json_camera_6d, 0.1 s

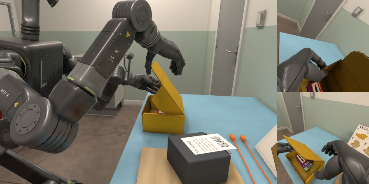R 73 -75 621, -5 67 74, 96 -17 21, 66, tips 15 6 125, 21 87 126, 4 88 125, -12 88 121, -27 90 109. L 113 -24 901, 86 42 -30, -39 15 -91, 0, tips 16 -35 124, 21 -49 125, 6 -49 124, -13 -48 121, -27 -49 109. Base. Camera 356, 0 -96 -29
{"right": {"position": [0.073, -0.075, 0.621], "rotation": [-0.263, -0.727, 0.634, 0.964, -0.166, 0.208], "gripper": 0.066, "thumb": [0.015, 0.006, 0.125], "index": [0.021, 0.087, 0.126], "middle": [0.004, 0.088, 0.125], "ring": [-0.012, 0.088, 0.121], "little": [-0.027, 0.090, 0.109]}, "left": {"position": [0.113, -0.024, 0.901], "rotation": [0.338, -0.895, -0.292, -0.392, 0.148, -0.908], "gripper": 0.000, "thumb": [0.016, -0.035, 0.124], "index": [0.021, -0.049, 0.125], "middle": [0.006, -0.049, 0.124], "ring": [-0.013, -0.048, 0.121], "little": [-0.027, -0.049, 0.109]}, "base": [0.000, 0.000, 0.000]}

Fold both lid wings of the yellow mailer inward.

{"right": {"position": [0.085, -0.091, 0.659], "rotation": [-0.166, -0.649, 0.743, 0.982, -0.045, 0.181], "gripper": 0.066, "thumb": [0.015, 0.006, 0.125], "index": [0.021, 0.087, 0.126], "middle": [0.004, 0.088, 0.125], "ring": [-0.012, 0.088, 0.122], "little": [-0.027, 0.091, 0.109]}, "left": {"position": [0.113, -0.022, 0.901], "rotation": [0.340, -0.895, -0.288, -0.393, 0.143, -0.908], "gripper": 0.000, "thumb": [0.014, -0.051, 0.119], "index": [0.021, -0.046, 0.124], "middle": [0.004, -0.041, 0.120], "ring": [-0.013, -0.046, 0.121], "little": [-0.026, -0.048, 0.109]}, "base": [0.000, 0.000, 0.000]}
